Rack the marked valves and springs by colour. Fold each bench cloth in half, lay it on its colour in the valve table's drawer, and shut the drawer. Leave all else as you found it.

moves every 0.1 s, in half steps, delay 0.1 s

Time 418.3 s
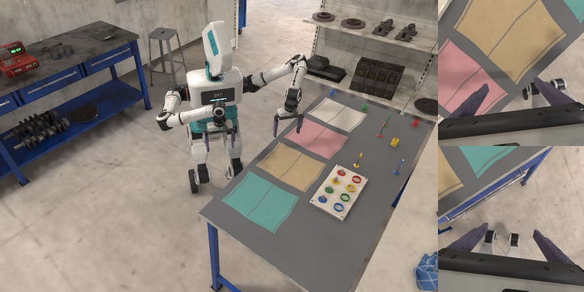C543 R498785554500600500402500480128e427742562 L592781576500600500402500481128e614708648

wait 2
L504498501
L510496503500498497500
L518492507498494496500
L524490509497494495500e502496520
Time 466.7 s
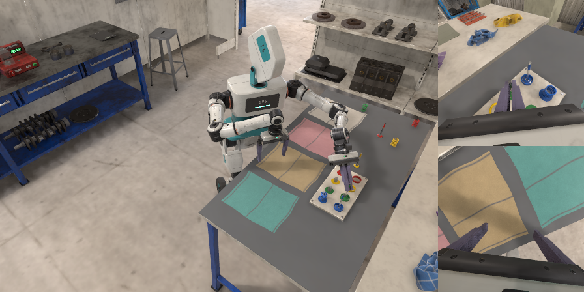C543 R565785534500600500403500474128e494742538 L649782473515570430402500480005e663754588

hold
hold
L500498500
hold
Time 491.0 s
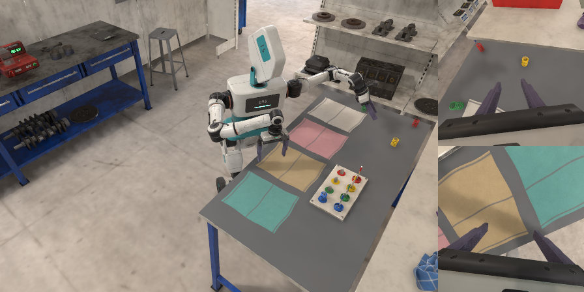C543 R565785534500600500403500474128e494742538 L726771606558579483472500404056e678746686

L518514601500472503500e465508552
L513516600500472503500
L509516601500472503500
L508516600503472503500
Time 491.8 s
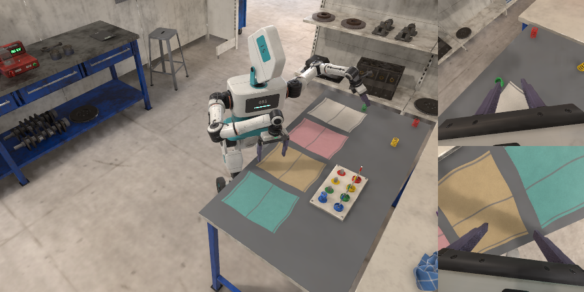C543 R565785534500600500403500474128e495742538 L731777647557582507512500401056e662748705

L501530543502486501500
L499530520
L499526504
L500514500
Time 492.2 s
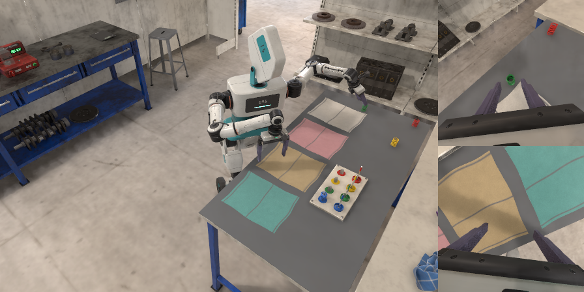C543 R565785534500600500403500474128e495742538 L731784655556582512520501402056e656749710

L500504500
hold
hold
L507510501
L516522503500500500496
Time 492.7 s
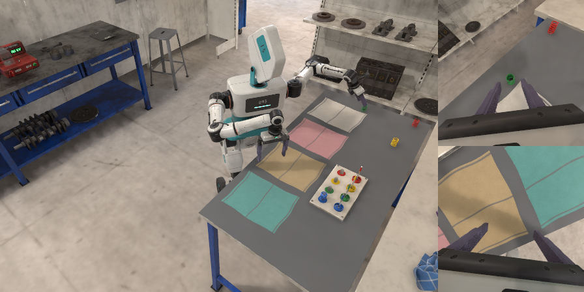C543 R565785534500600500403500474128e495742538 L731786655556582512520501402056e656749710

L520530504
L523534504
L525534505498500499506
L525534505498500499496
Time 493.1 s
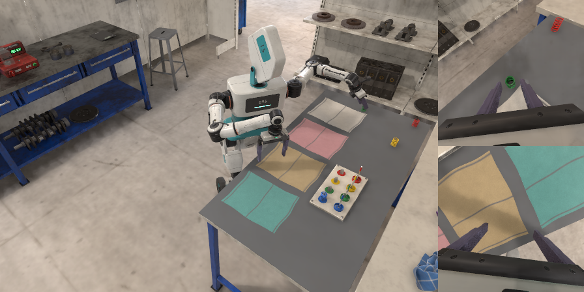C543 R565785534500600500403500474128e495742538 L736792656556582512520501402052e656750710

L522530505500500500500
L516524503
L509512502500500500506
L503502500
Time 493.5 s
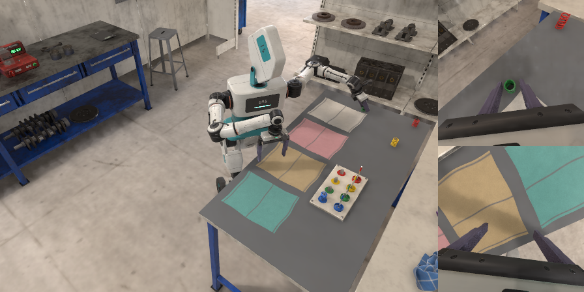C543 R565785534500600500403500474128e495742538 L740798657556582512520501402047e657750709

hold
hold
L500500500
hold
hold
L500500500500500500492
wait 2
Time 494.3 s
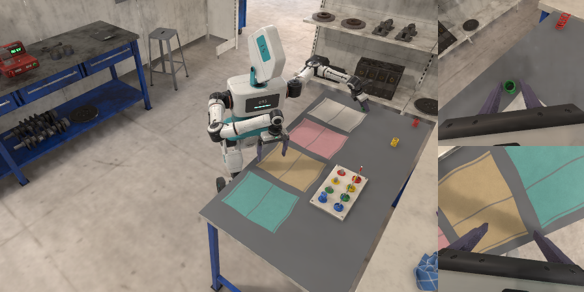C543 R565785534500600500403500474128e495742538 L740798657556582512520500402040e657750709

L500500500500500500492
hold
L500500500500500500492
hold
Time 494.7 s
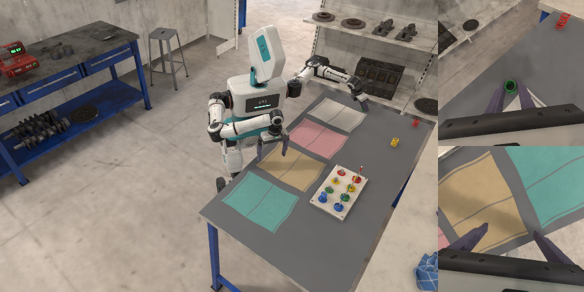C543 R565785534500600500403500474128e495742538 L740798657556582512520500402029e657750709

hold
hold
L500500500500500500492
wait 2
L500486500e500508500
L498470499
L498456499
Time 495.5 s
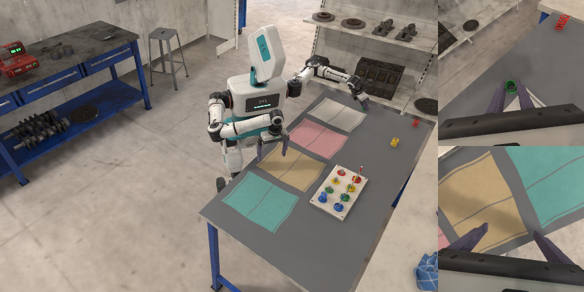C543 R565785534500600500403500474128e494742538 L740796657556582512520500402029e657751709

L498450499
L496446492500502500500
L493446481500506500500
L481456451500514500500
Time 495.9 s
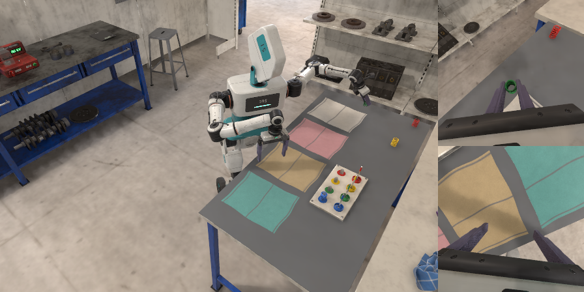C543 R565785534500600500403500474128e494742538 L739785656556582511519500402029e659749708

L472470424501520498500
L466484409501524498500e530500470
L463492404500526500500e533504470
L463494404499528502500e534502466
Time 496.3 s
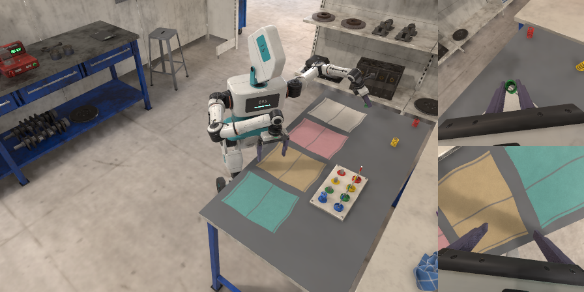C543 R565785534500600500403500474128e494742538 L733779639558582502503501400029e664748703

L463496404499528502500
L463496401500528500500
L461496400500528500500
L463496401500528500500
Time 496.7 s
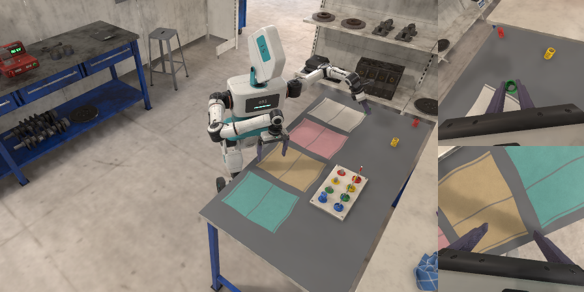C543 R565785534500600500403500474128e495742538 L723778614556582489479501402029e674747692

L461496403499528502500
L458496403499528502500
L457496405498526499500
L454496405498526499500
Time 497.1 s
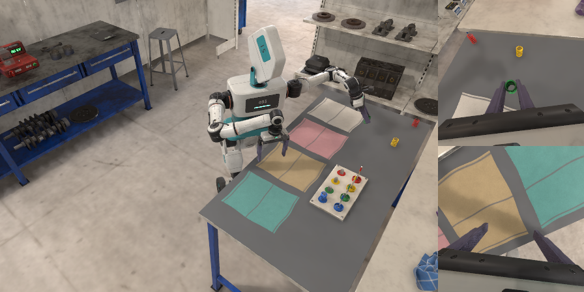C543 R565785534500600500403500474128e495742538 L714777593553582478460501408029e682746679

L450498407500526500500
L449498408500526500500
L448498410500526500500
L445500410499526502500
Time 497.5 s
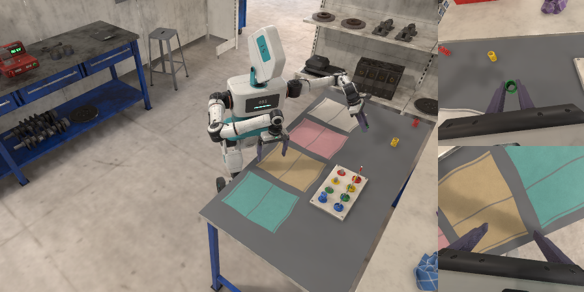C543 R565785534500600500403500474128e495742538 L703776572547582468442501418029e687747663

L442500410497524500500
L441498412498524499500e507500423
Re497498500 L437496414500524500500e504496423
L434498417499524502500e497496425
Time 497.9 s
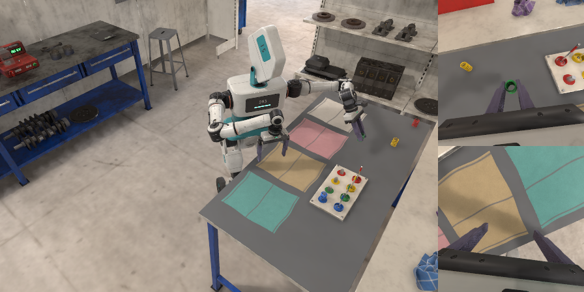C543 R565785534500600500403500474128e495742538 L691776555541582461430501429029e689748649

L433500418497522500500
L433500418498522499500
L433500418500522500500
L434500419500522500500
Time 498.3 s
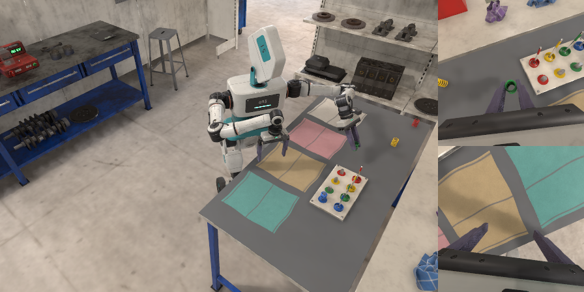C543 R565785534500600500403500474128e495742538 L676776537534582454419501442029e688747632

L437500419497522500500
L436500421497522500500
Re500500500 L433500421500524500500e471494434
L433502421500524500500e469494438
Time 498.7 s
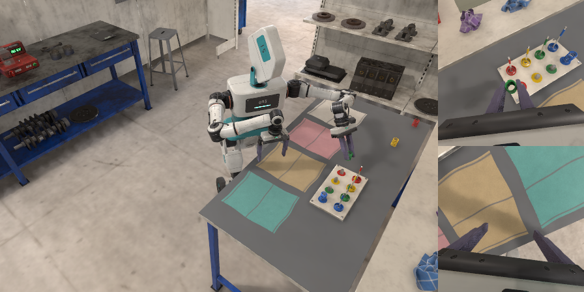C543 R565785534500600500403500474128e495742538 L660776516524582449409501458029e681747611

L433500421497522500500e465496439
L432502422497522500500
L431500424499522502500
L434498427500520500500
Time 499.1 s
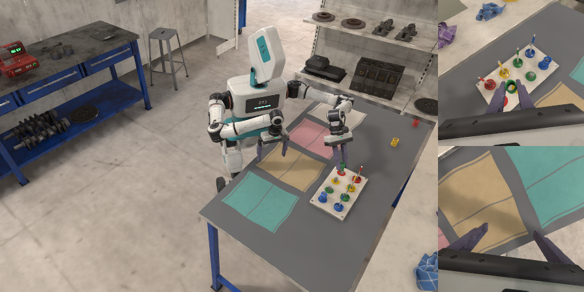C543 R565785534500600500403500474128e495742538 L645777499515583446403500474029e672746597

L441502430498518499500
L457514446497514500500
L471524466497508500500
L485524480
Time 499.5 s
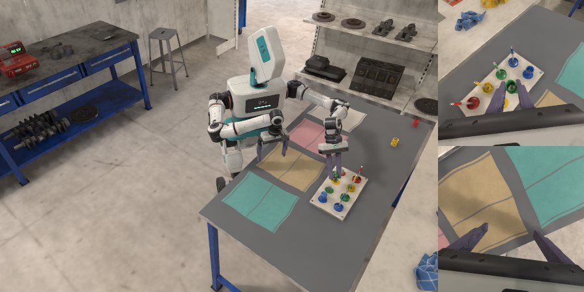C543 R565785534500600500403500474128e495742538 L635779488509582444401501484029e664746589

L492522488
L494520492
L494518495
L497510497
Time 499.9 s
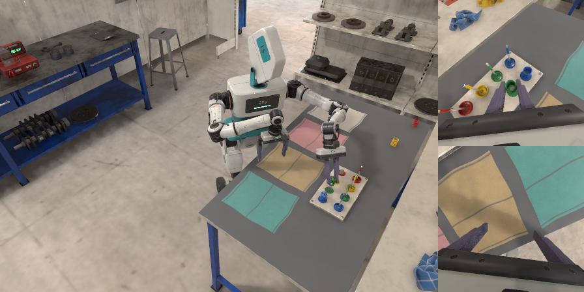C543 R565785534500600500403500474128e495742538 L633784485509582444401501485029e662749587

hold
L500500500
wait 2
L502504501
L500510503
L500516503
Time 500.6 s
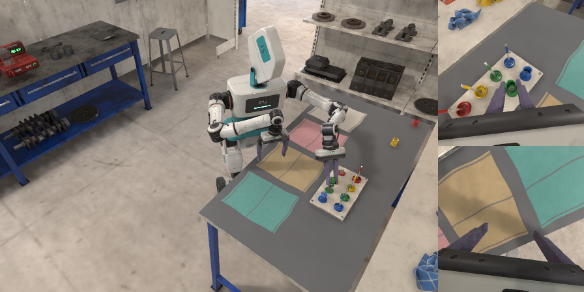C543 R565785534500600500403500474128e495742538 L633785485509582443401501485029e662750587

L500518500
L500518500e503500503
L500520500
L500518500
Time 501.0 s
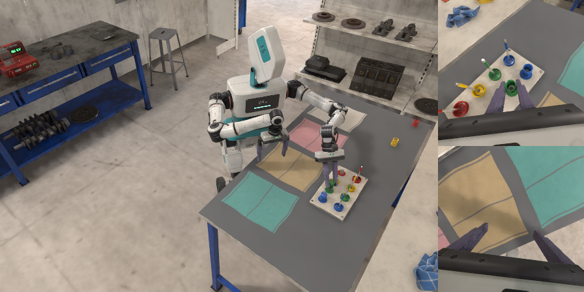C543 R565785534500600500403500474128e495742538 L633789485509582444401501485029e663751587

L500520500
L500518500
L500516500
L500510500
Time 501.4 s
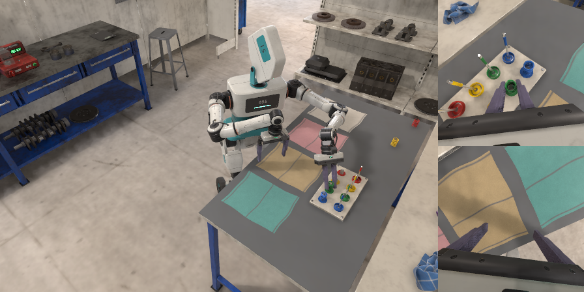C543 R565785534500600500403500474128e495742538 L633794485509582443401501485029e663753588

hold
hold
L500500500500502500519
hold
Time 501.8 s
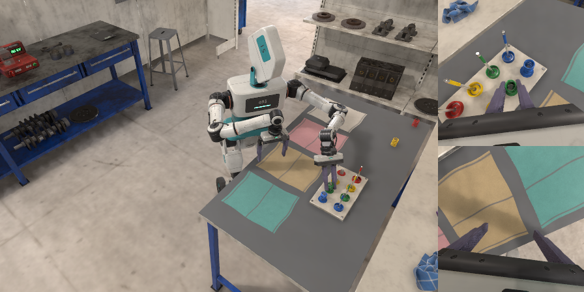C543 R565785534500600500403500474128e494742538 L633794485509582443401501485029e663754588

hold
hold
hold
hold
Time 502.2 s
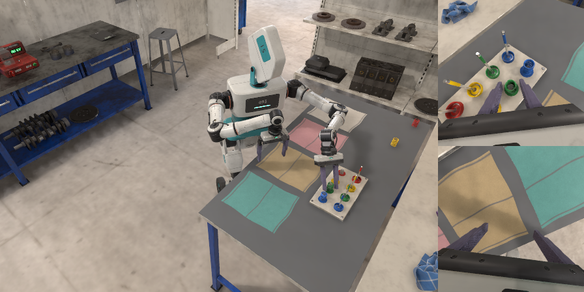C543 R565785534500600500403500474128e495742538 L633794485509582443401501486048e663754588

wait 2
L500488503
L501472508
L501458511
L500452516
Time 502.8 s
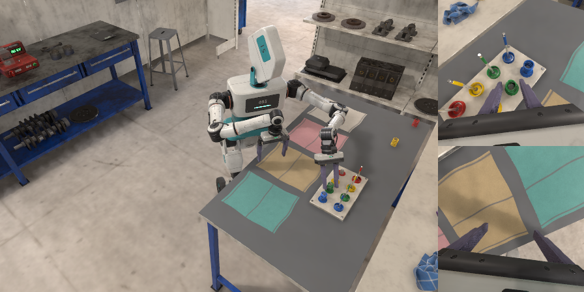C543 R565785534500600500403500474128e495742538 L633792486509582443401501486048e664753588

L506450524502496501500
L516452534502494501500
L534466549500490500500
L551482563500484500500
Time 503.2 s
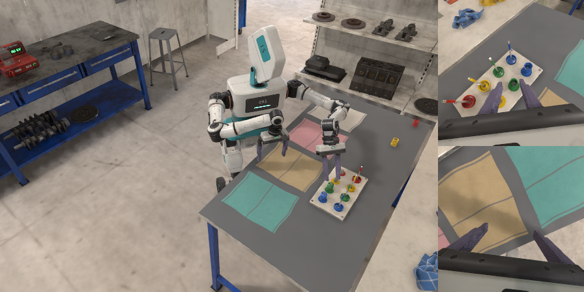C543 R565785534500600500403500474128e494742538 L635780493510582444402500482048e668748593

L565488572500482500500e548490558
L568490575500482500508
L569492576503480500500
L568494575503480500500
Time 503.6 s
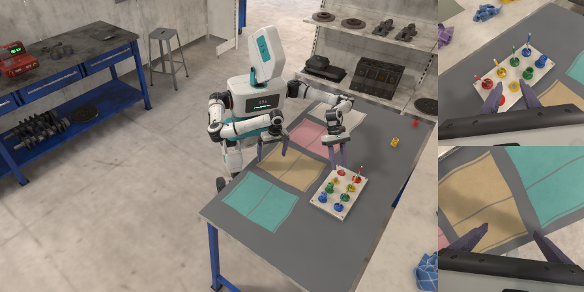C543 R565785534500600500403500474128e495742538 L648777506517581444404500471048e676747603

L566492573502482501500
L569490573502482501500
L572492570503482500500
L573498569501480498500
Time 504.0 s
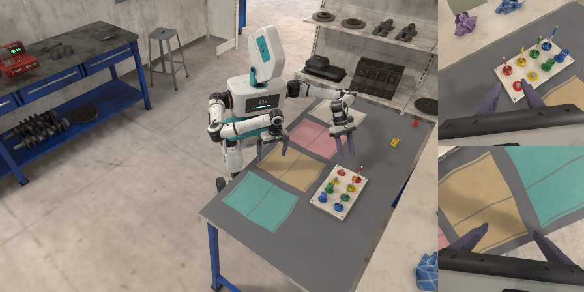C543 R565785534500600500403500474128e494742538 L665775525525582448410500456056e685747621

L576500565500480500500
L579500561502482501500
L582500558503482500500
L583502556501482498500
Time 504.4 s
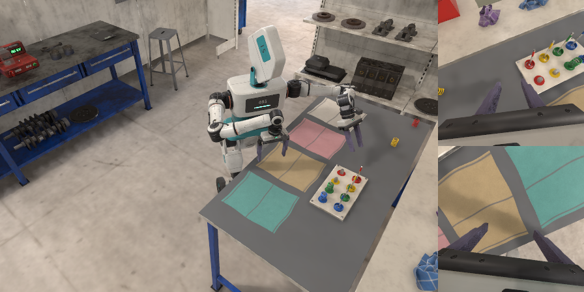C543 R565785534500600500403500474128e494742538 L682775539532582453417500444056e689748636

L584506552500482500500
L587508549500482500500
L587508549500482500500
L587506552501482498500
